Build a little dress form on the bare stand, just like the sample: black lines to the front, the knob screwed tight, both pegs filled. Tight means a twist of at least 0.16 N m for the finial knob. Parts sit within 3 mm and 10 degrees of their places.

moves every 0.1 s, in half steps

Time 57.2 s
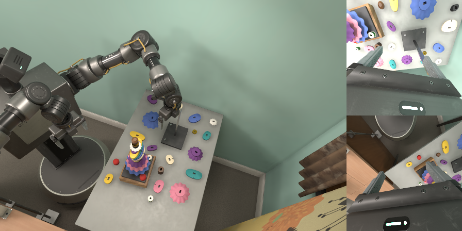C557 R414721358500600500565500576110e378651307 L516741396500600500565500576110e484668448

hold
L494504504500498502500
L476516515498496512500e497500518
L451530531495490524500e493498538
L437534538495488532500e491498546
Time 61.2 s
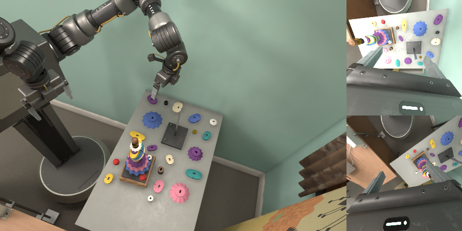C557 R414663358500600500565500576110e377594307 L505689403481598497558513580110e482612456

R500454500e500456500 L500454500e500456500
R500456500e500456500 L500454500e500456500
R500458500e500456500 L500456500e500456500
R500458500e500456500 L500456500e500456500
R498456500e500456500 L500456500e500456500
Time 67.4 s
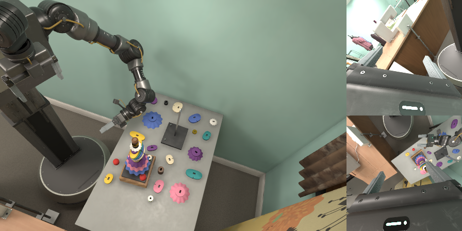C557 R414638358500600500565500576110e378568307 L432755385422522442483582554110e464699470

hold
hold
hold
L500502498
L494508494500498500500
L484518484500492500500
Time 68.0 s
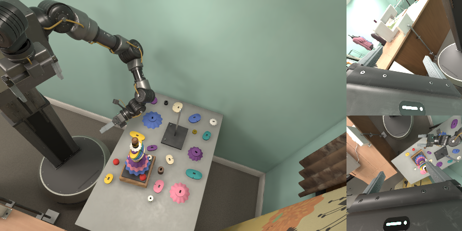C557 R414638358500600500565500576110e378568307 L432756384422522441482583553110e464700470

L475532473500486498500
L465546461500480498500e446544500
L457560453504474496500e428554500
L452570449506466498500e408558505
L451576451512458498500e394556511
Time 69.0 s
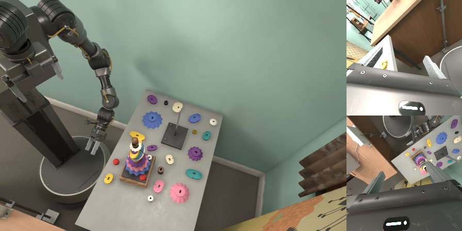C557 R414638358500600500565500576110e378568307 L412792370472541413447569549110e417721475

L452614583554432516500e329494523
L445610610558434518500e335480521
L434598632557438520500e349470520
L426586648557442522500e361462516
L422566650553448520500
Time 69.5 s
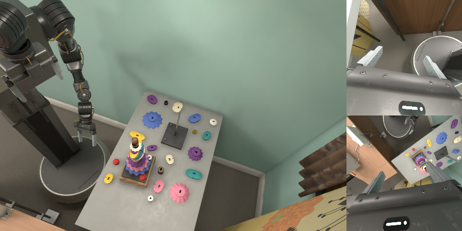C557 R414638358500600500565500576110e378568307 L398817397505576435415537536110e379716480

L422548638548458517500
L429532616540466515500
R500500500 L445520588532476513500
L466510555520484509500
L487504526
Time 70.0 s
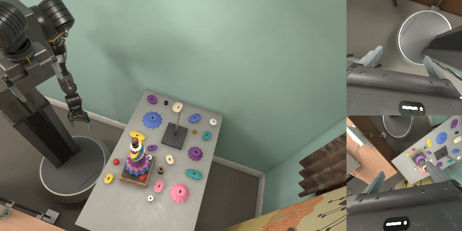C557 R414638358500600500565500576110e378568307 L383824422508592462404517521110e362708481

L496502508
hold
hold
hold
R492510496e492498494
R484526492e486494486
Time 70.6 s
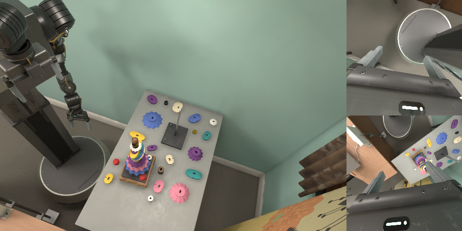C557 R413639358500600500565500576110e377567307 L383825424508593464403516520110e361708481

R476554485500502500500e483496477
R472580483502506502500e491504474
R474610483506516504500e517536466
R482624485508528508493
R496630492514544510500
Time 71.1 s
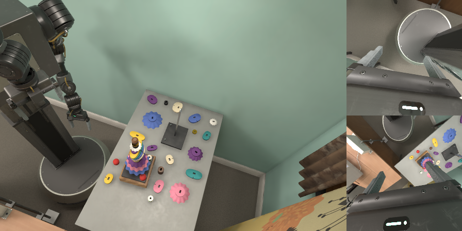C557 R408660354498600502572500569110e379573299 L382825424508593464403516520110e361708481

R506632498518556513483
R514632502520562511500
R518630505522566509489
R524630507524568507500
R530628509526568505489e512640444
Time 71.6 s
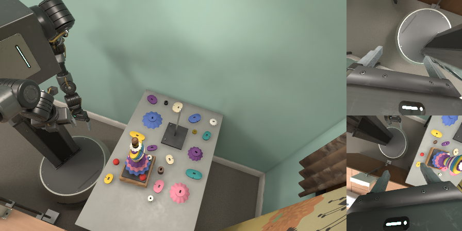C557 R412696355495597524598500518075e391605286 L382825424508593464403516520110e361708481

R536628509526568501500e499642450
R544626509524568499489e491642456
R546624511524568495500e481648463
R550624511524570491493
R552624510522570489500
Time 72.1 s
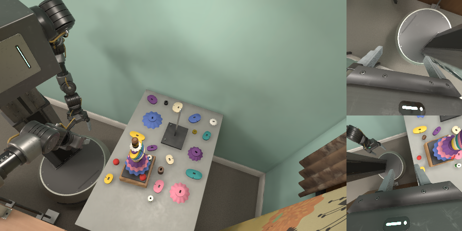C557 R421724358514590541594501466053e389641276 L383825424508593464403516520110e361708481

R556622508522568487500
R560622508521568483500
R562620506519568481500
R562620506515566478500e439646536
R560622504511562480503
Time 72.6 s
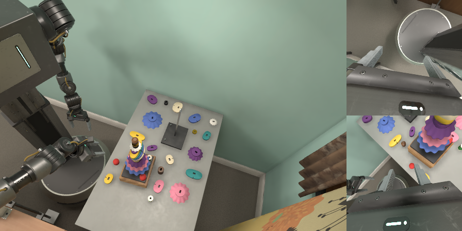C557 R437758361551578535556501417053e376679279 L382825424508593464403516520110e361708481

R558620502507552482500
R556620504504540484500
R550610505502524488496
R544596505500512492500
R532570503
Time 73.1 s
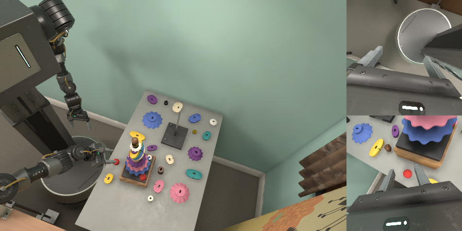C557 R448785362565572523534501406052e370701298 L382825424508593464403516520110e361708481

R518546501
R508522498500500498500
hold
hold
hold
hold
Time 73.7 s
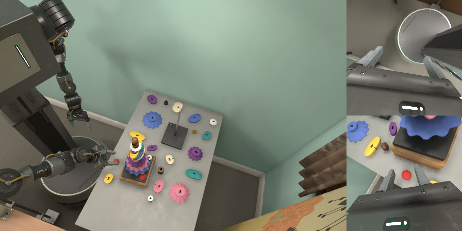C557 R450789362566572523533500406052e370704303 L382825424508593464403516520110e361708481

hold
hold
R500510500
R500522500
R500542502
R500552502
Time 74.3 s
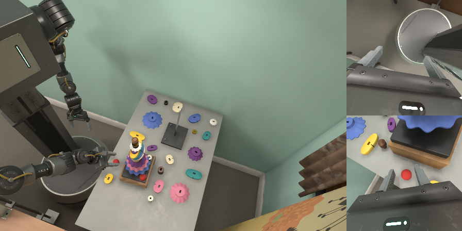C557 R450795362565572524534500406052e370706306 L382825424508593464403516520110e361708481

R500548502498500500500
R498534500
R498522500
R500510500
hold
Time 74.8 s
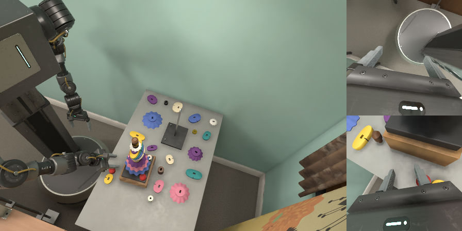C557 R450801362565572523533499406052e370709313 L382825424508593464403516520110e361708481

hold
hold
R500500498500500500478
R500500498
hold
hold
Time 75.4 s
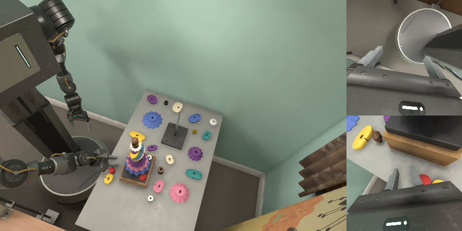C557 R450801362565572523533499406030e370709313 L382825424508593464403516520110e361708481

hold
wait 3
R500500500502500500522
R500498500
R500488500
R500476500
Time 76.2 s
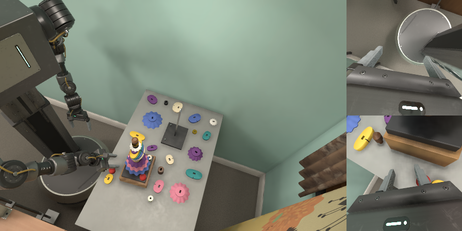C557 R450800362565572523533500406052e370709312 L382825424508593464403516520110e361708481

R500458500
R498446500
R500450500
R500464500
R500482500
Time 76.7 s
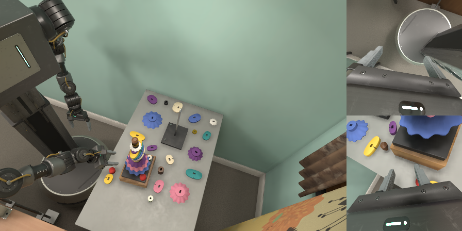C557 R450789362566572523533500406052e370705304 L382825424508593464403516520110e361708481

hold
R500500500
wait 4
R500488498
R496476492500500502505
R489458474498500506500
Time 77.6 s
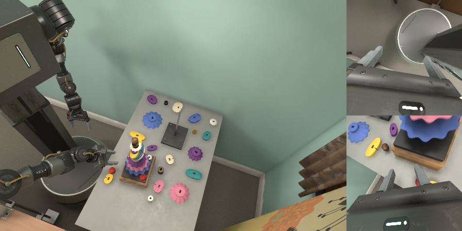C557 R449787362565572523533500406052e370703301 L382825424508593464403516520110e361708481

R479448455496500512539
R468442431491500522500
R459444415489500530539
R451450399487500536500
R449460396489500536500e508430436
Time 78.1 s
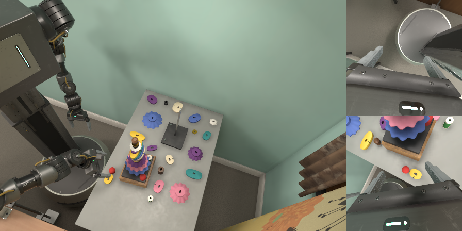C557 R441774345551584518533500406110e370691284 L382825424508593464403516520110e361708481

R453478403489500530500
R460496417493500522500
R472512443496500514500
R485518470
R494516490
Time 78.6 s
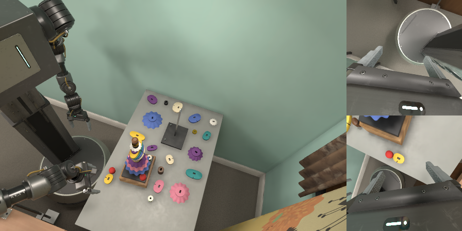C557 R433773327537592513533500406110e368683275 L382825423508593464403516520110e361708481

hold
hold
hold
hold
hold
hold
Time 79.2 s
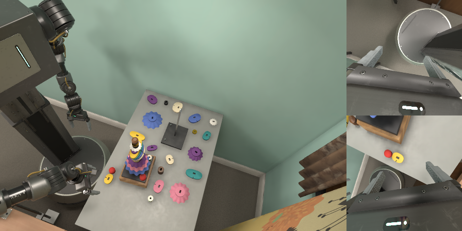C557 R433774327536592513533500406110e368683276 L382825424508593464403516520110e361708481

R508506514500496498500
R517512529502490496478
R527520545506470488500
R532524553513448478460
R534530563519432473460
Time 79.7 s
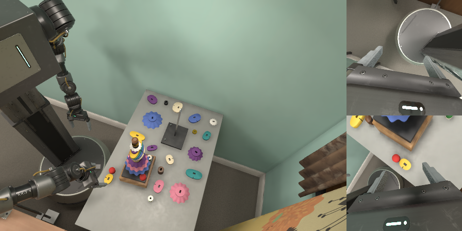C557 R438778336540587528556501417086e370686279 L383825424508593464403516520110e361708481

R534534567523424471460
R530538565527426475473
R526538559527432479500
R519534541518454487500
R511532524510476492500
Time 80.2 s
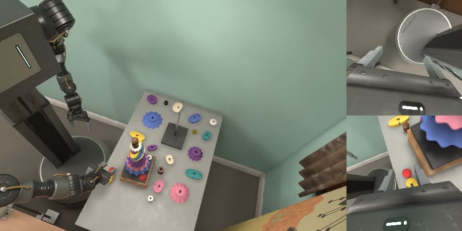C557 R444787349531573561589500454052e378691293 L383825424508593464403516520110e361708481

R504520510
hold
hold
R500500498
hold
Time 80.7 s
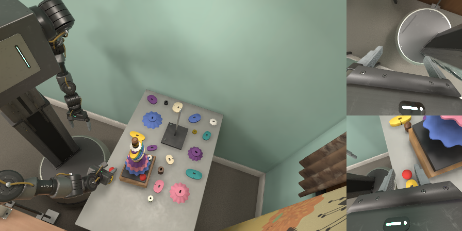C557 R445789351530572563590500457052e379693297 L382825424508593464403516520110e361708481

hold
hold
R500510500
R500522500
R502542502
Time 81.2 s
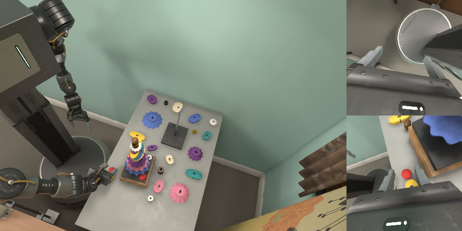C557 R445792350530572563590500457052e380694299 L382825424508593464403516520110e361708481

R504554502
R502550504
R500534500
R500518498
hold
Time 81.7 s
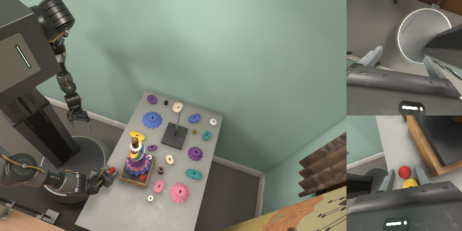C557 R445801351530572563590500457052e381701314 L383825424508593464403516520110e361708481

R500504500
hold
R500500500500500500478
hold
hold
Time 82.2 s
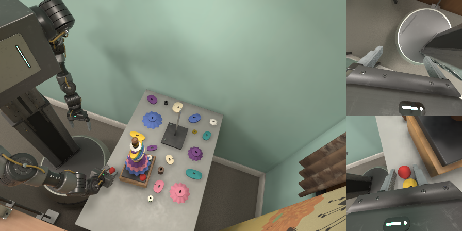C557 R445801351530572563590500457046e381701315 L382825424508593464403516520110e361708481

R500500500
hold
hold
R500500500498500500496
hold
R500500500
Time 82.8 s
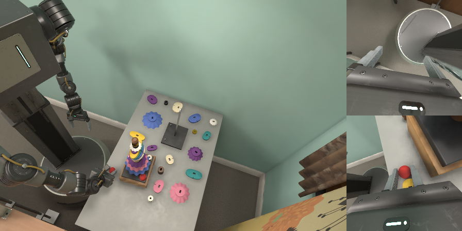C557 R445801351530572562590500457032e381701314 L382825424508593464403516520110e361708481

hold
hold
R500488500
R500470500
R500440498502502500500
R498412498502504500500
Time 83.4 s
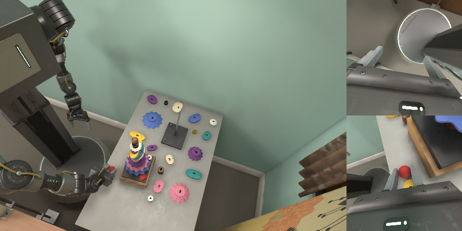C557 R445796351530572562590500456032e380697305 L383825424508593464403516520110e361708481

R498386496502510500500
R500370496500518500500
R498366494502528500500
R498366492502536500500
R494366488502542500500
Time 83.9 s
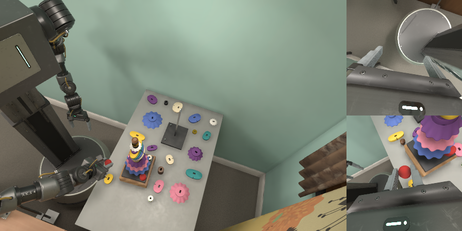C557 R445765349542572555580500440032e372683279 L383825424508593464403516520110e361708481

R492368484500544500500
R491370482500544500500
R489370478502544500500
R483370473502544500500e495432462
R477372469500542500500e509416468
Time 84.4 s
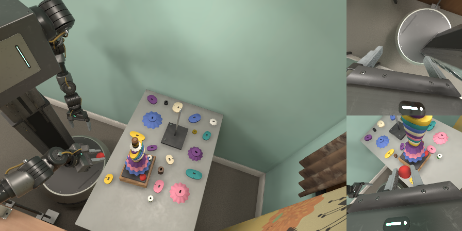C557 R442733343559572536552500415032e366669266 L382825424508593464403516520110e361708481

R471376465500540502500e521400475
R467382459500536502500e525384479
R463394455500526502500e513382478
R461412457500514502500e493396478
R467442467e483424479
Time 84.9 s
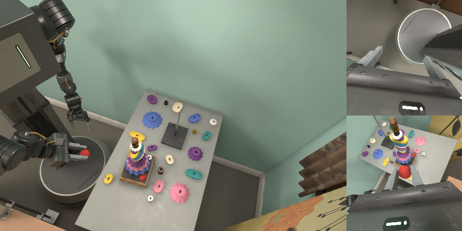C557 R433705334567572521530500404032e368644259 L383825424508593464403516520110e361708481

R475466477e482452483
R486486488
hold
hold
hold
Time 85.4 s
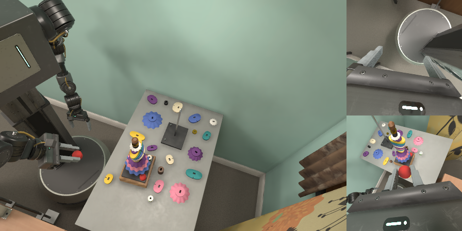C557 R430700331566572520529500404032e365637257 L383825424508593464403516520110e361708481

hold
B500500503
B500500511
B500500523
R502500502 B500500536
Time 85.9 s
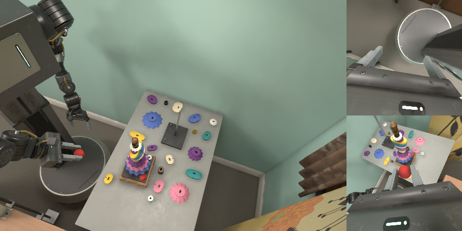C557 R432700333566572522532500405032e369638258 L382825425509593464403516517110e359708482

R504500504 B500500547
B500500558
B500500566
B500500573
B500500576
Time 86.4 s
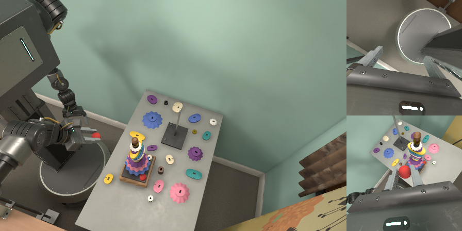C557 R445700353559572536551500414032e399637266 L376825431517593467401516496110e342708482

B500500580
L499500502 B500500581
B500500579
B500500576
R500500500 B500500570
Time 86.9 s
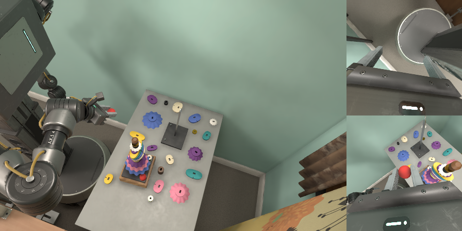C557 R454700383547572551573500432032e436637286 L366825438525593473407516468110e318708477

B500500564
B500500555
B500500545
B500500534
L501500499 B500500521
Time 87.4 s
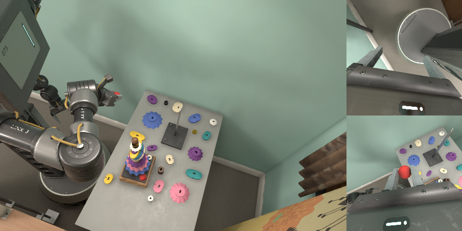C557 R456700403536572559585500447032e455638305 L358825441530593478414516451110e305708471

R498500496
B507500501
B518500499
R506500500500500500500 L503500500501500501500 B532500499
R513504501 B544500500
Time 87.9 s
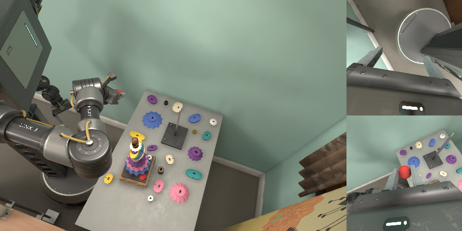C557 R461699404536572559586500448032e464638307 L364825441531593479415517450110e310708470

B554500500
B561500500
B564500500
B565500500
B565500500
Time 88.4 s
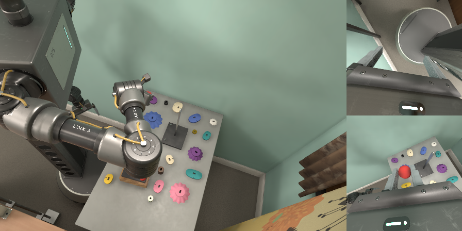C557 R494700406536572559586500449032e495638308 L396825442530593479415516450110e341708471

B559500500
B551500500
B541500500
B529500500
B515500500
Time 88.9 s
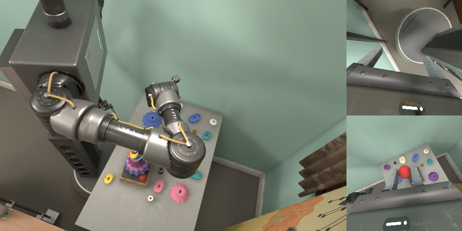C557 R519701406535572559586500449032e519638308 L421825443530593479415516450110e366708471

B505500504
B500500513
B499500527
R500500503 B499500541
L501500501 B500500554
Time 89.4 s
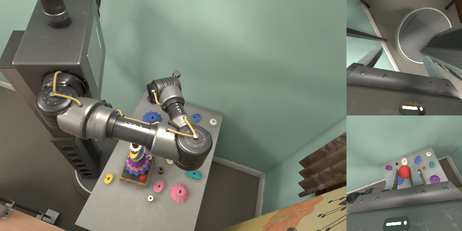C557 R519700412533572561588500453032e527638316 L419825443531593481418517445110e362708468

B500500563
R500500503 B500500570
B500500575
B500500578
B500500577
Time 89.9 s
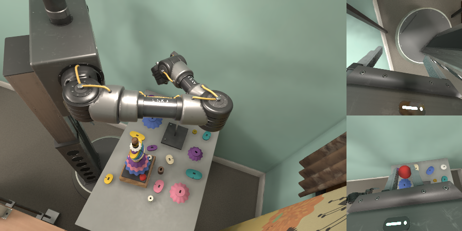C557 R512700441515572568598500479032e545638349 L408825444535593490436516425110e347708454

B500500575
B500500570
B500500562
B500500551
B500500540
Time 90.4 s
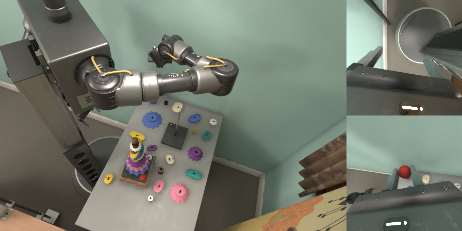C557 R500700464498572569600500502032e554638382 L398825443537593499455516412110e337708437

B500500527
R502500498 B500500513
hold
R501500496
hold
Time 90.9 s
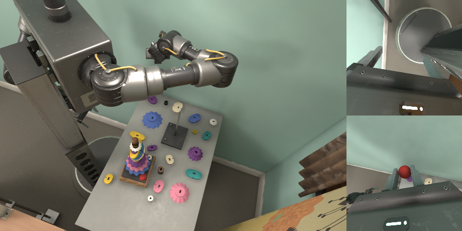C557 R497700468495572569600500508032e555638389 L396825442537593501460516410110e335708433

hold
hold
R501512496
R506530489
R514558479500504500500
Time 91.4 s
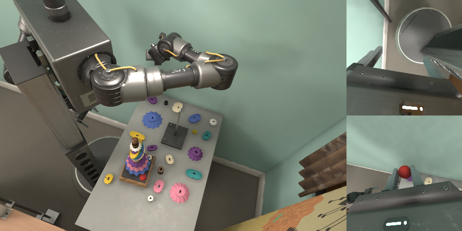C557 R497703467495572569600500507032e555641387 L396825442537593500460516410110e335708433

R521580472500512500500
R527600462500530500500
R531608459502546500500
R531604459502558500500e471608475
R531600459500562500500e465592488
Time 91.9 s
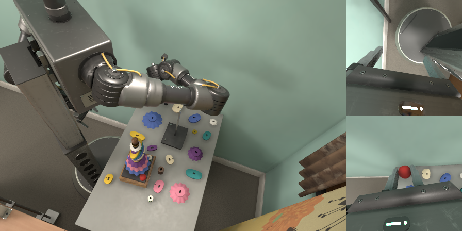C557 R503724460510572568599500485032e552667376 L396825442537593501460516410110e335708433

R531594459500564500500e463586497
R531596457500564498500e459580500
R530594456502566498500e456574502
R530594454500566498500e455574498
R530592454500564500500e449576491
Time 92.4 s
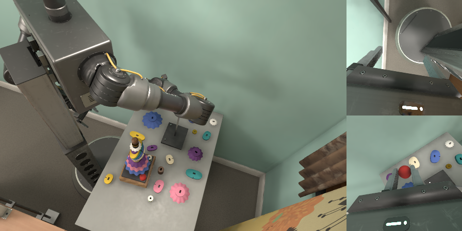C557 R512749448547572551573500432032e542686376 L396825442537593501460516410110e335708433

R529592452500564500500e447574488
R529588452502564500500
R529594448500564500500
R530596445500562498500
R529600441500556500500
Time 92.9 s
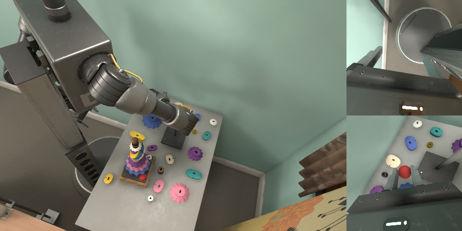C557 R519773435567572518527499404032e529702372 L396825442537593501460516410110e335708433

R531596439502540500500
R530584443502522500500
R524558457500508500500
R517534472
R507516484
